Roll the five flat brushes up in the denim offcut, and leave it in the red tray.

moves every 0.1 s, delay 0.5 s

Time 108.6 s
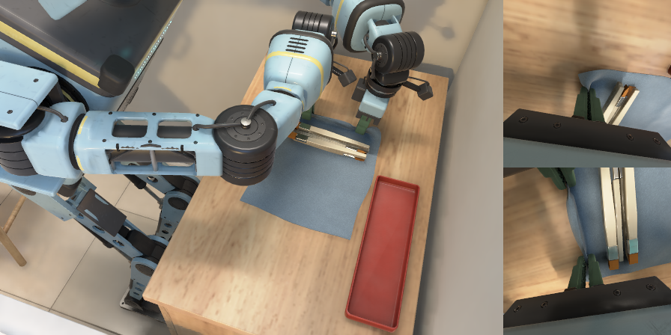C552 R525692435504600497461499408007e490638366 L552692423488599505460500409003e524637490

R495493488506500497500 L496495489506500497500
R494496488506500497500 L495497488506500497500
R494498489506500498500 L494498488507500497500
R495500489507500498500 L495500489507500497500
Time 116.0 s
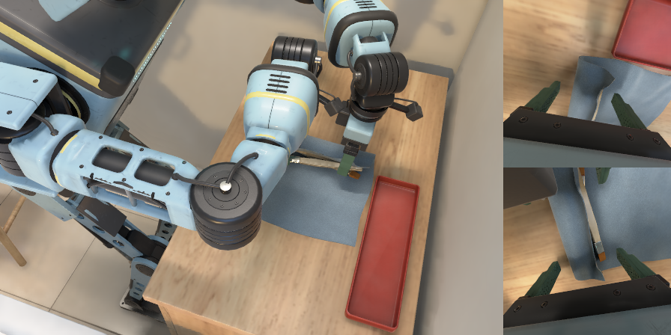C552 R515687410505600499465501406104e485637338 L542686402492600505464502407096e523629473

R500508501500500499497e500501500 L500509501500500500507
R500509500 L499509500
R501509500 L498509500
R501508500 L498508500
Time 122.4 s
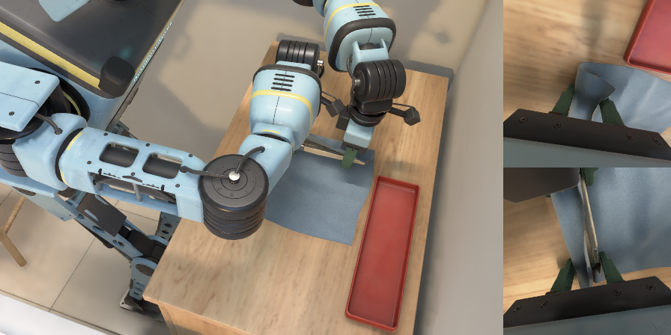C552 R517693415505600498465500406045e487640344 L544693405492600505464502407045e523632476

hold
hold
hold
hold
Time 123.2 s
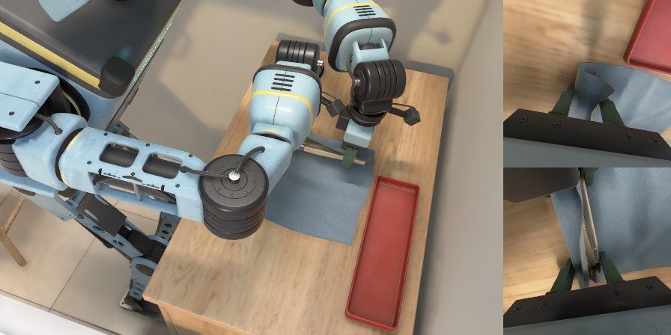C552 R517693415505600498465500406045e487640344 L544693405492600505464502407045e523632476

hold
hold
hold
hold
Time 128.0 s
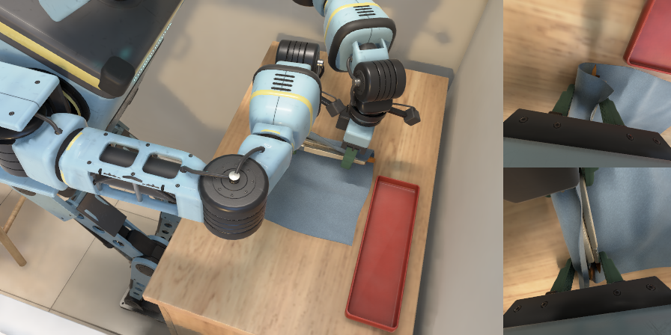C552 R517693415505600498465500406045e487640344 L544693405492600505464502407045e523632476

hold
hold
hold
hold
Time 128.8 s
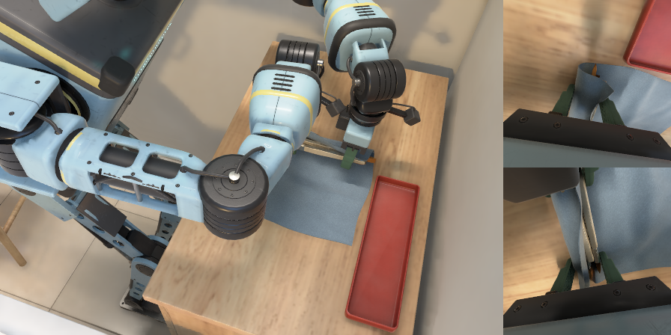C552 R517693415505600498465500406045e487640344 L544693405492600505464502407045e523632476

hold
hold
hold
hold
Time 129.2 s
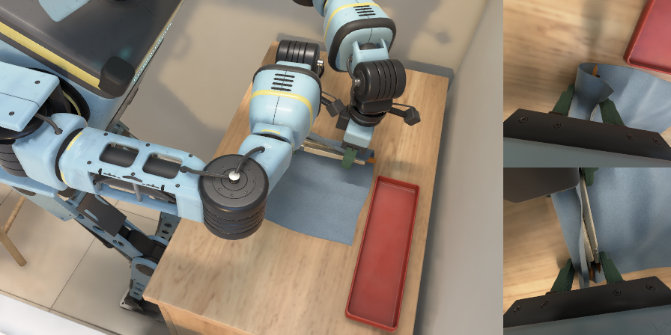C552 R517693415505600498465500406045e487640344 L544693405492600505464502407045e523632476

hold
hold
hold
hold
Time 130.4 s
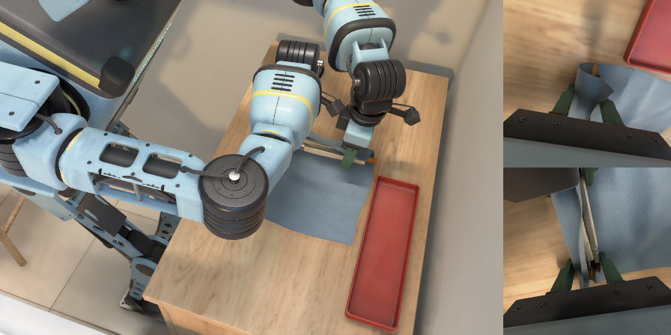C552 R517693415505600498465500406045e487640344 L544693405492600505464502407045e523632476

R500501498 L499500498
hold
R500500499500500500497
hold
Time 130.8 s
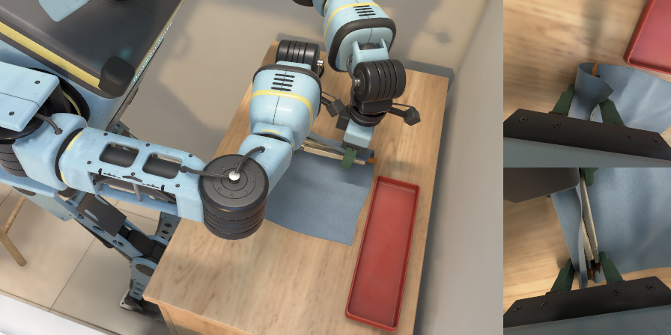C552 R517693415505600498465500406045e487640344 L544693405492600505464502407045e523632476

hold
hold
hold
hold
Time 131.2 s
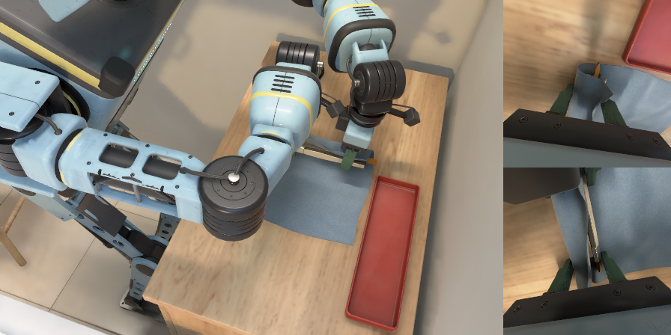C552 R517693415505600498465500406051e487640344 L543693405492600505464502407050e523632476

hold
R500500500500500500505 L500500500500500500506
R499498500501499500500 L500497500500500501500
R499497500501499500506 L500494500
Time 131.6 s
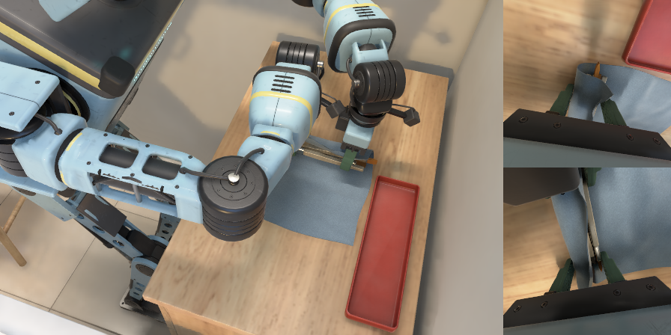C552 R517693415505600498465500406048e487640343 L543693405492600505464502407050e523632476

R499495500 L500491500
R499493500 L499489501
R499491500 L500486501
R500491500 L500484500
R500492500 L500485499
R499493500 L500487499
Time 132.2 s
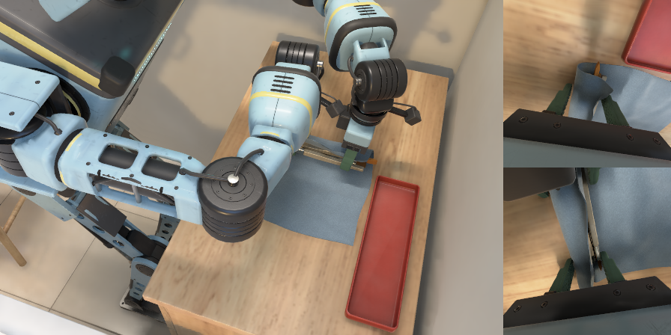C552 R516693415505600499466501406048e486640343 L543691405491599505464501407056e523632476

R500494500 L501491500
R500496500 L501494500
R500498500 L500497500
hold
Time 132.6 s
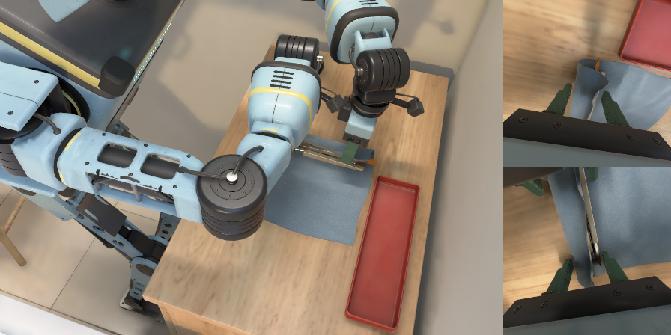C552 R516689415505600499466501406054e486638343 L543686405491600505464501407056e523629476

hold
hold
L504500499499500500493
L508499497499500499479
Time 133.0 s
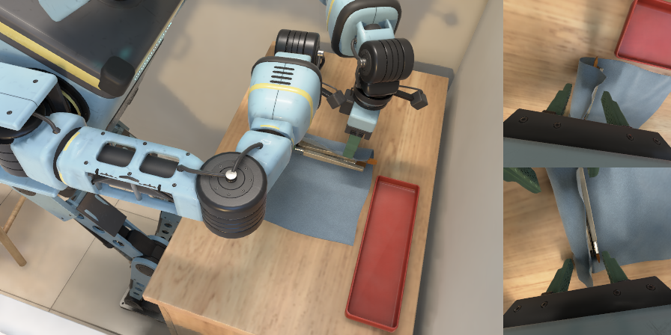C552 R516687415505600499466501406054e487637343 L544681405491599505464501407056e523627476

L512499494
L515499492500500499479
L519500492499500498500
L522501492499500498487
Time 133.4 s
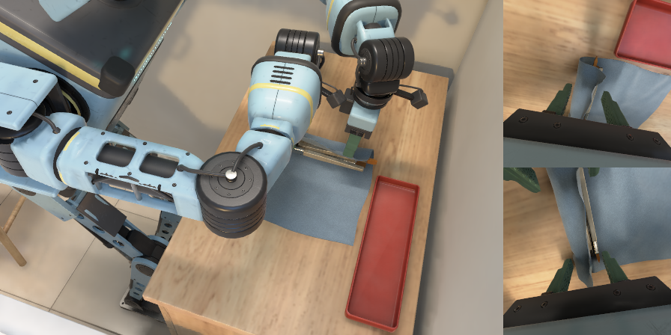C552 R516686415505600499466501406054e487637343 L544681405491600505464501407056e523627476

L523503493499500498500
L522506493499500498500
L519511495
L514514496500500498500
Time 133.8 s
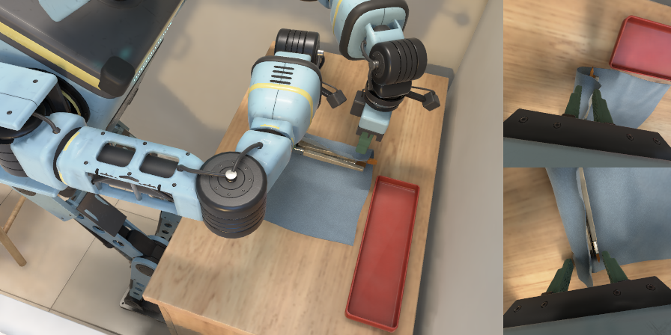C552 R516686415505600499466501406054e487637343 L549681402493600504464501407015e522627472

L507516497
L502515497500500499503
L501514499500499500503
L500511500
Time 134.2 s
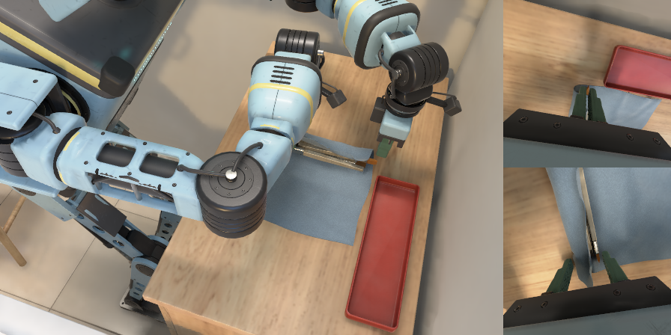C552 R516686415505600499466501406054e487637343 L559682399495600502464500407006e521628465

L500506500
hold
hold
L499500500500500500503
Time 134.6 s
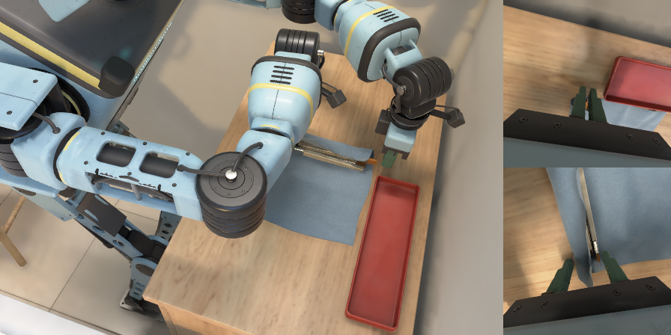C552 R516686415505600499466501406054e487637343 L562689398496600503464501407007e519632461

L500500500500500500503
L500500500500500500503
L500500500500500500496
hold
hold
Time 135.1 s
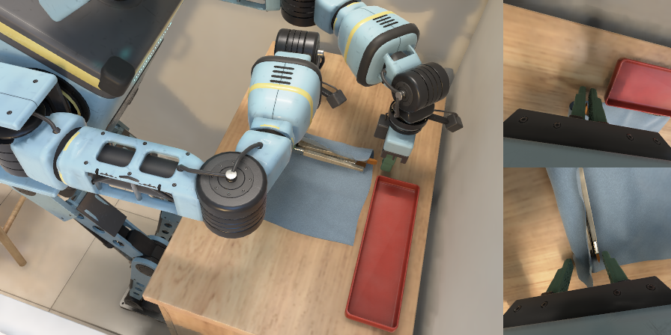C552 R516686415505600499466501406054e487637343 L562691398496600503464501407007e519634461

L500500500500500500495
L498500499
L497500499500501501500
L498500499
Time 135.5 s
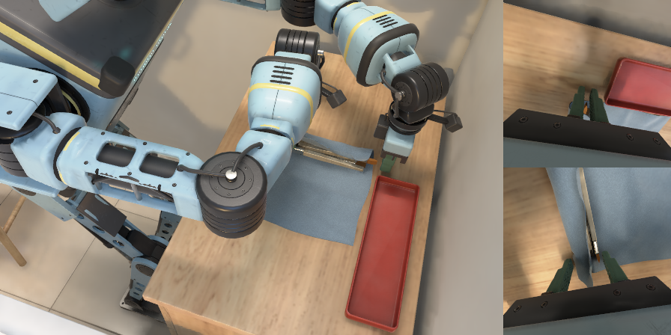C552 R516687415505600499466501406054e487637343 L562691398496600503464501407010e519634461

L498500500501500501500
L496500501501500501500
L495500502501500502500
L495501502
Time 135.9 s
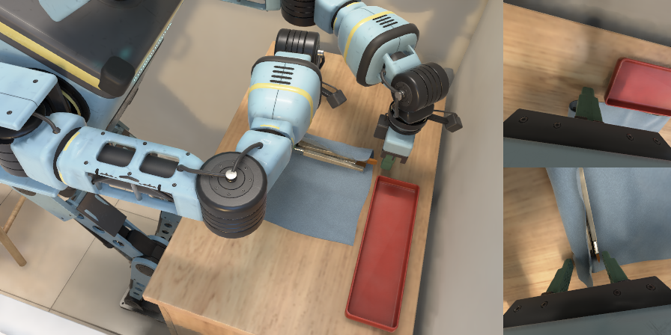C552 R516687415505600499466501406054e487637343 L562691398496600503464501407000e519633461

L495501502501500502500
L495500502501500503500
L495499502
L495500502500500502500
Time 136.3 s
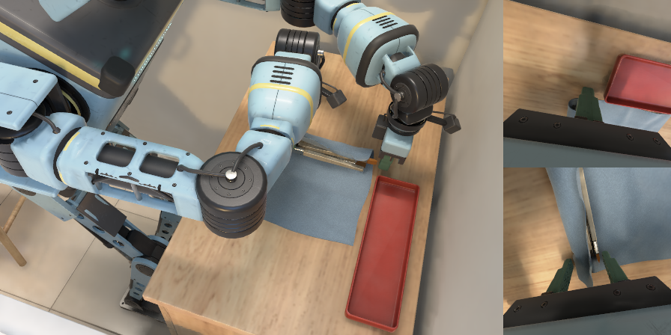C552 R516687415505600499466501406054e487637343 L560691398495600503464501407000e519634460

L496499502501500503500
L496499502
L495500502501500502500
L497500502
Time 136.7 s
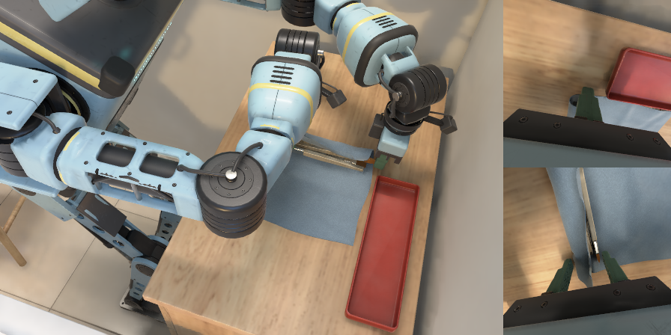C552 R516687415505600499466501406054e487637343 L558692399491600505464501407000e519634461

L498500501500500501500
L499500500500500501500
L499500500
hold
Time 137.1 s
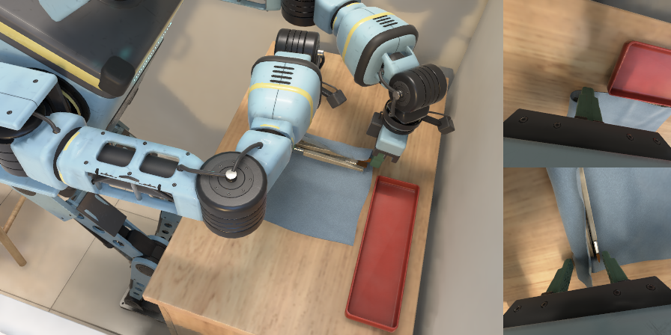C552 R516687415505600499466501406054e487637343 L556691399488599506464501407000e520634462

hold
hold
L501500500
R500500499 L502500499500500499500
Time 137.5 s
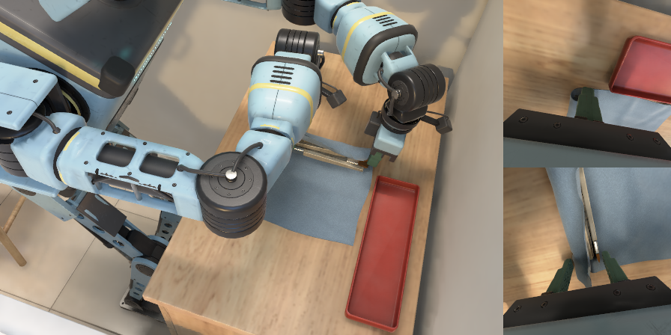C552 R516687415505600499466501406054e487637343 L555691400486599506464501407000e520634462

R500501497 L503499499
R500501496 L504498498500500498500
R500501495e498497495 L505498498499500498514
R499501494 L503497498499500498508
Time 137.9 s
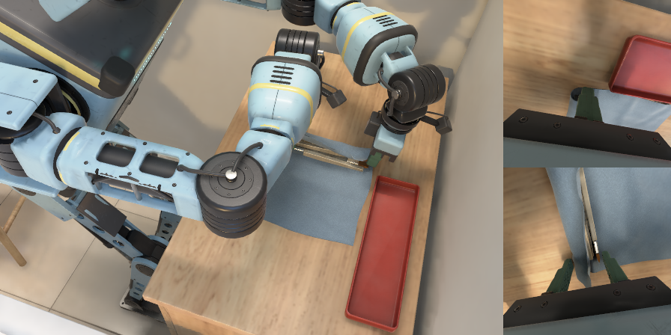C552 R516687415505600499466501406054e487637343 L555691400486599506464501407000e520634462

R499501495 L501495499
R498502496 L500495499500500499500
R498501496 L500494499500500499504
R499501495 L500494499
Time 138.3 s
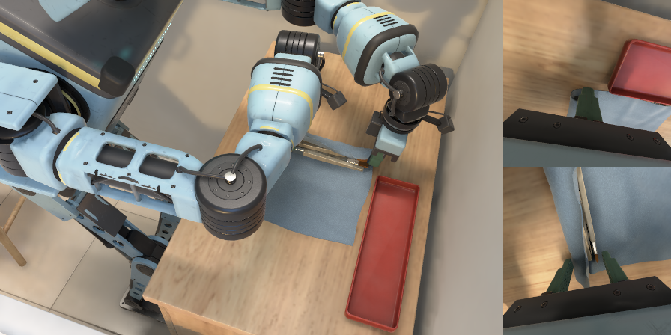C552 R516687414505600499466501406054e486637342 L556691399488599506464501407000e519634461

R499501495 L500494500
R499501496 L500495500
R499501496 L500494500500500500506
R498500496 L500494500
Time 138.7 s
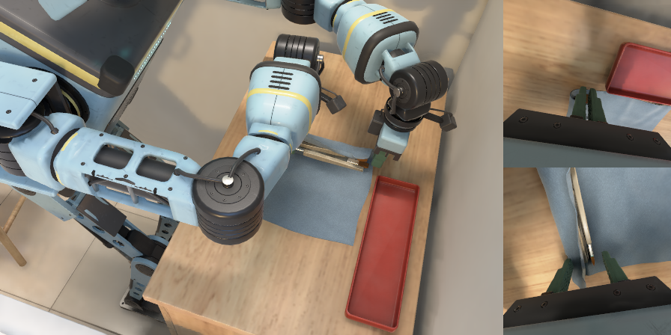C552 R515687411505600499466501406054e485637340 L557689399490599505464501407006e519632461

R498500496 L500494500
R499500496 L500495500
R499500496 L499495500500500499504
R498500496 L499494499
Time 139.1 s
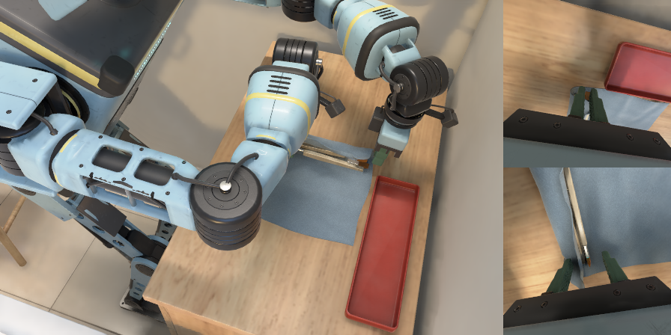C552 R515688409505600499466501406054e485637338 L557687399490599505464501407010e519631461

R497500496 L499494499
R498500495 L498494499
R498500495 L498495499499500500504
R498500495 L497497498
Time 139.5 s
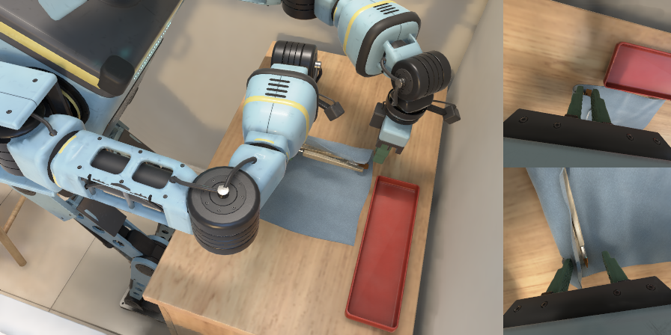C552 R514688408505600499466501406054e484637336 L557684399490599505464501407016e519630461

R498501495 L496498498
R498501495 L496498497500500499500
R498500495500501499503 L496499497500500499504
R499499496 L495499497
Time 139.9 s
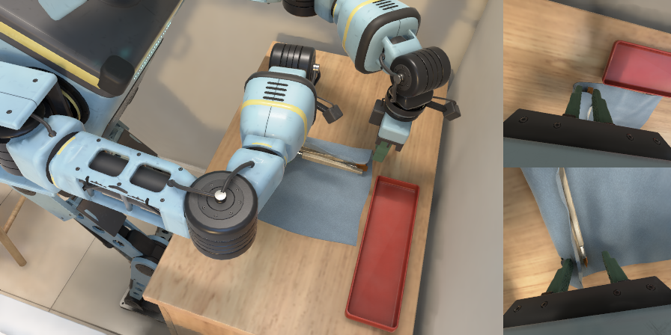C552 R513688406505600499466501406054e483637334 L556682398491599505464502407020e519628462

R499498497499500500495 L495499497
R499498497 L495499497
R499498497 L495499497500500499504
R499497497 L495498496
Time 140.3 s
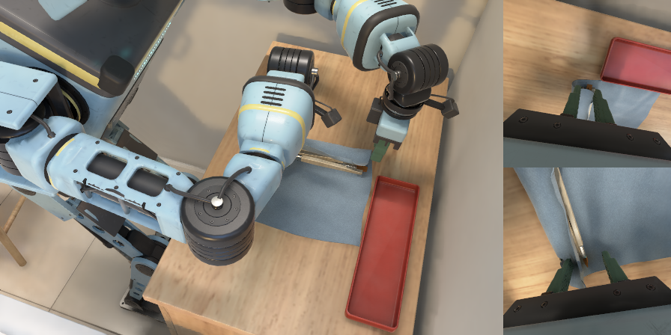C552 R513688404505600499466501406054e482638332 L555680397492600504464501407024e520628462

R499497497 L495499497
R499497497500500499500 L495499497
R499496498500500499496 L495499497
R499496498 L495499496499500499500
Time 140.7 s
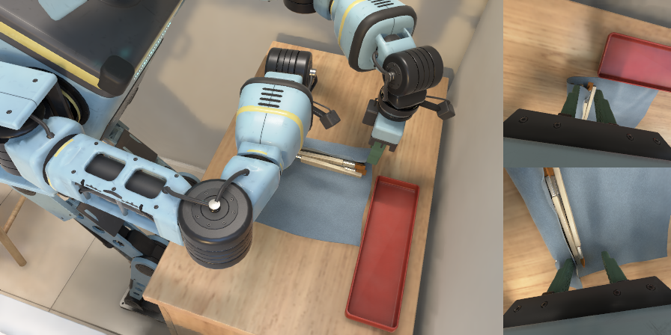C552 R512687402506600498465500406052e482637331 L553680396492600504464501407028e520627462

R499496497 L496500496499500499506
R499497497 L496500497500500500504
R499497498 L496500497500500500500
R500497498 L496500497
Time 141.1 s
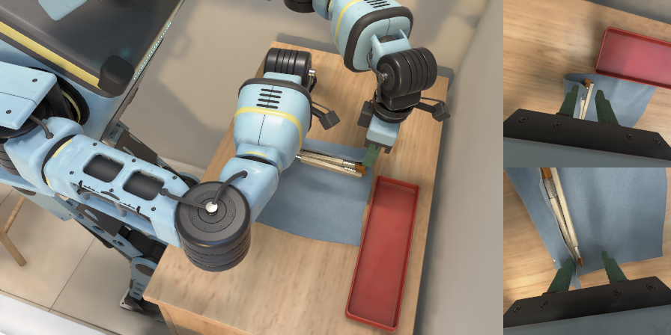C552 R512686401506600498465500406052e481637330 L551680395493600504464502407032e520627462

hold
hold
R500500500
hold
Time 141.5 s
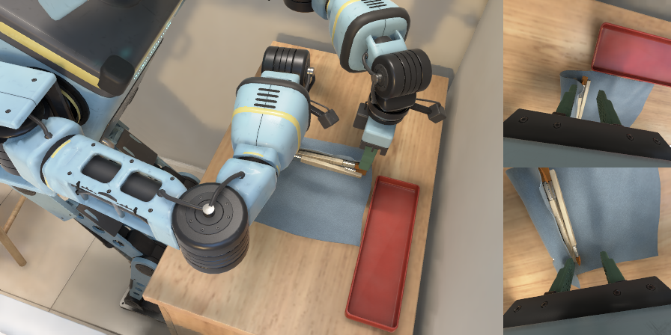C552 R511684400506600498465501406048e480636329 L549679393494600504464501407037e519627462

hold
R500500500500500499500
hold
hold
hold
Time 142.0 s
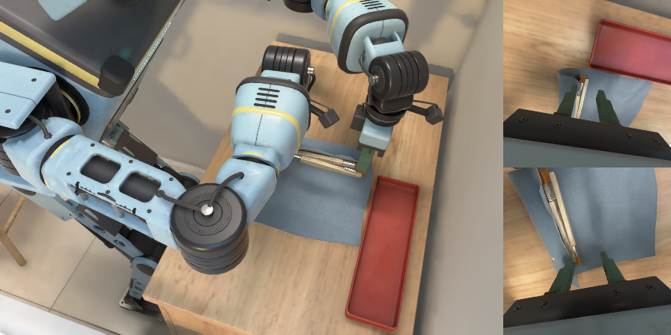C552 R511683399506600498465501406048e480635328 L548679392494600504464501407036e519626462

B500496500
B499488500
B499481500
B499477500
B499478501
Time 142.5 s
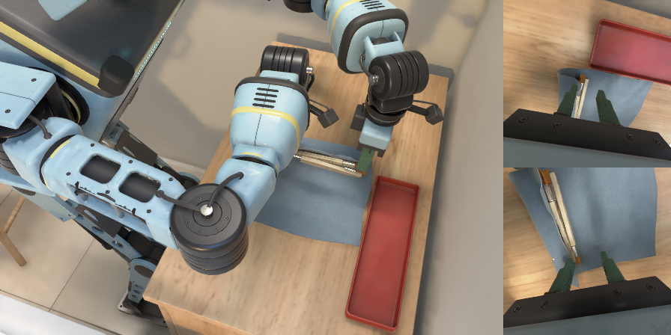C552 R511683399507600498465501406048e480635328 L548679392494600504464501407036e519626462

B499484501
hold
hold
hold
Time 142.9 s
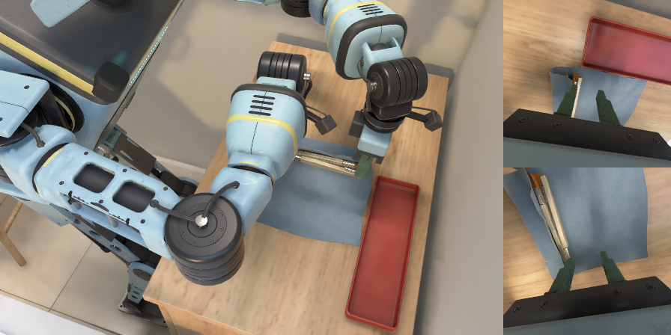C552 R509683394507600498465501406048e479635324 L546679387494600504464501407036e518627458

hold
hold
hold
hold
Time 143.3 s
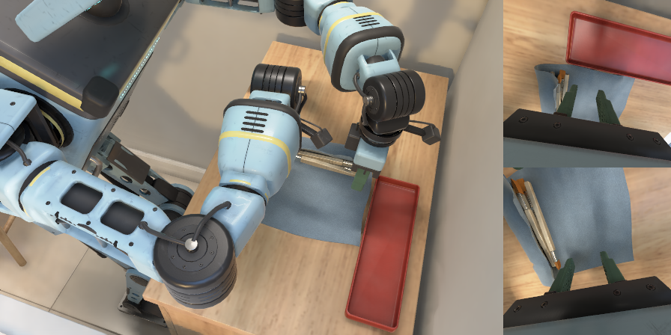C552 R507683388507600499465501406048e477635317 L544679381494600504464502407036e516626451

hold
R499501496500500499503 L497501496
R497501492500499499495 L493502492500499499500
R496501488500499498500 L491503488500499498500
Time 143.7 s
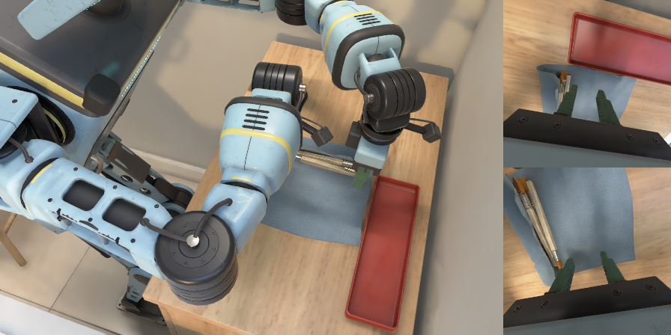C552 R508683389507600498465501406048e477635318 L544679382494600504464501407036e516626452

R495501485500498497493 L490504484500499497503
R495502480500498497500 L487505479500498497500
R495502477500498496496 L485506476500497497496
R494501475500498496500 L484506475499497496500
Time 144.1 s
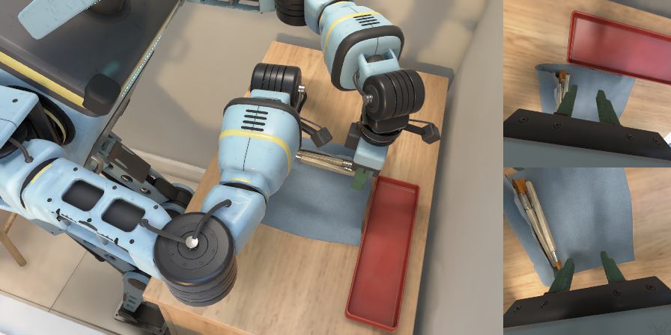C552 R507684388508600498466501406051e476635317 L543680381494600504464501407036e516627451

R493501475500498496500 L484506475499498496500
R494504476500498497500 L484508476500499497500
R496508478 L486512478500499498500
R497511482 L489514482
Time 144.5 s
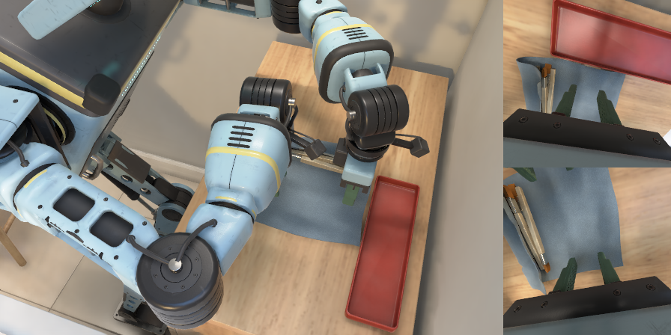C552 R506684380512599499468503405035e472636310 L538681373498600503467503406038e514627446

R497513489499500500503e491502491 L492515487
R498512495 L496513493
R500509498 L498510498
R500506500500500500496 L499506500
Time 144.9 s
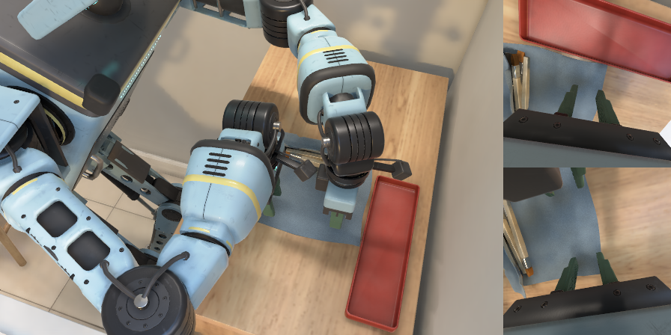C552 R503686370518598499471505404035e464637300 L532685363503600503470504405035e509628437

hold
R500500500
hold
hold
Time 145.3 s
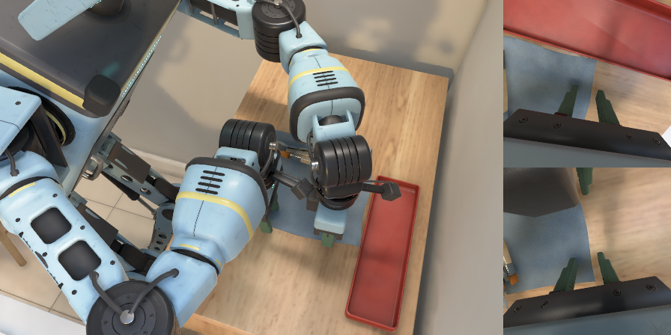C552 R502691365518598499471504404038e460639296 L529691358504600503470504405035e506632431

hold
R499503500 L500503499
R498505500 L501505499
L500504500
hold
R500500500
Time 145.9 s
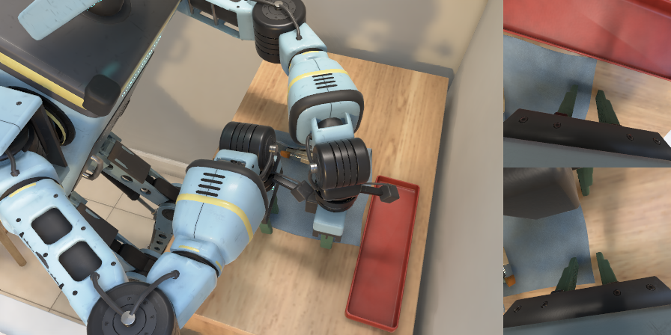C552 R502692365518598499471504404034e460640296 L529692358504600503470504405035e506633431

hold
hold
hold
R500501500 L500501500
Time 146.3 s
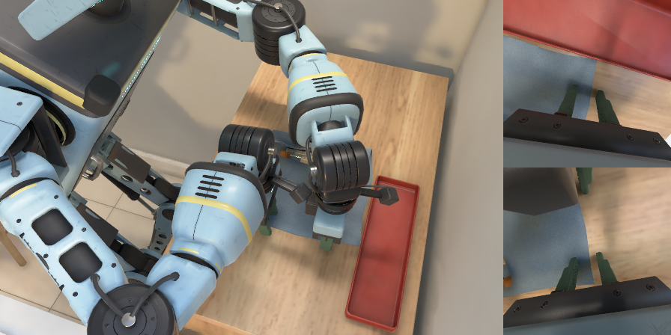C552 R502693365518598499471504404034e459641296 L529693358504600503470504405034e506633431

R500502500 L500502500
R500502500 L500503500
R501502500 L500503500
hold
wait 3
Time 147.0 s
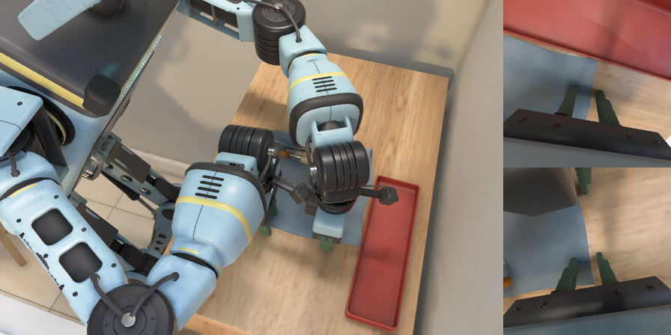C552 R502693365518598499471504404034e459641296 L529693358504600503470504405034e506633431

hold
R501502500501500500482 L501503500500499500481
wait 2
R500503500500500500497 L500502499
hold
R500502499
R500502499499500500493 L500503499500500500492
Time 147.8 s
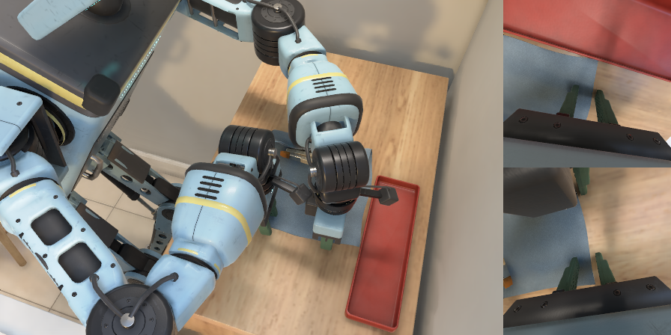C552 R502693365518598499471504404023e459641296 L529693358504600503471504404024e505634431

R500502499499500500493 L500503499500500500492
R500503500500499500495
L500502500
R499502500500500501500
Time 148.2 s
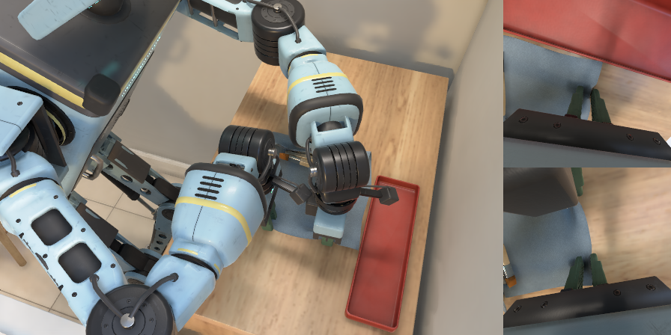C552 R502693366518598500471505404014e459641296 L529693358504600503471504404016e505634431

hold
R500502500 L500503500
hold
R500503500 L500502500
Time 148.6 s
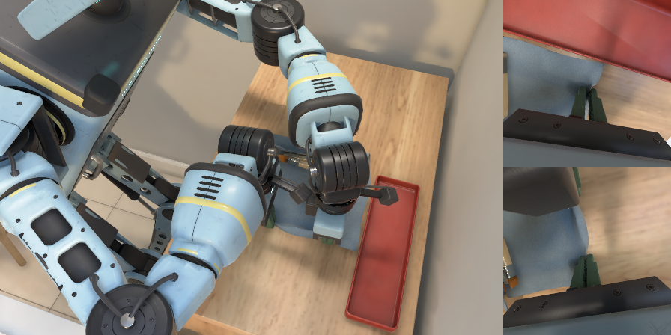C552 R502693365519598499472505404002e459641296 L529693358504600503471505404008e505634431

hold
hold
R500502500
L500503500
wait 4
L500502500
hold
R500503500
L500503500
R500502500
hold
hold
hold
L500502500
hold
hold
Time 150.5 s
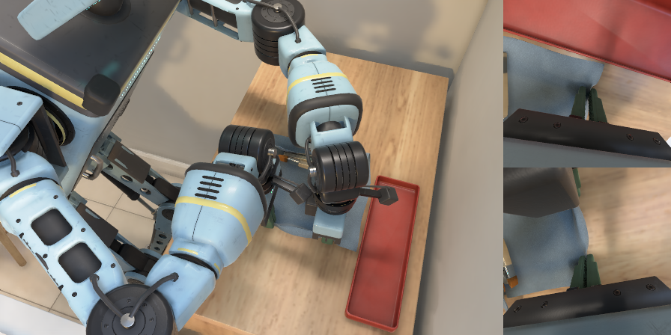C552 R502693365518598499471504404002e459641296 L529693358504600503471504404008e505633431

L500503500
hold
hold
R500503500
hold
R500502500 L500502500
hold
L500503500
hold
hold
hold
L500502500
R500503500
hold
R500502500 L500503500
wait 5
L500502500
R500503500
hold
R500502500 L500503500
hold
hold
R500499501 L501499500
R501495501 L502495501500501501500
R501490503499500501500 L502490502499501501500
R501486504498500501500 L502486504499500501500
R502483505498500502500 L501482505499500502500
R502481506498500502500 L501481506498500502500
R502480507 L502481507498500502500
R503480508498500501500 L503481508499500502500
R504481508498500502500 L503481510499500502500
